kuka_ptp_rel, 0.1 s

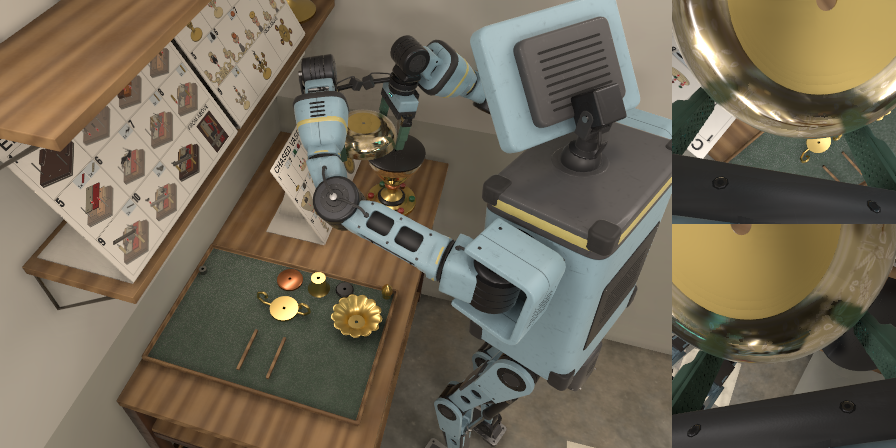R joints 91 6 -53 82 75 -116 6, 473 -5 402, 7 14 -99, 88 -47 0, 110. L joints 97 16 -58 62 83 -115 -71, 542 127 403, -7 -14 -99, -89 46 0, 110. Torso joints 517. Base. Camera -221 877 1274, 48 -47 -74, -71 -71 -1

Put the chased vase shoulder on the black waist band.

R: PTP_REL {A1 -0.04, A2 0.12, A3 0.03, A4 -0.04, A5 0.01, A6 0.04, A7 -0.15}
R: GRIP(109.6)
L: PTP_REL {A1 0.07, A2 -0.21, A3 -0.08, A4 -0.34, A5 -0.08, A6 0.04, A7 -0.12}
L: GRIP(109.4)
SET_base({forward 0.7, left -1.1, turn_left -0.60})
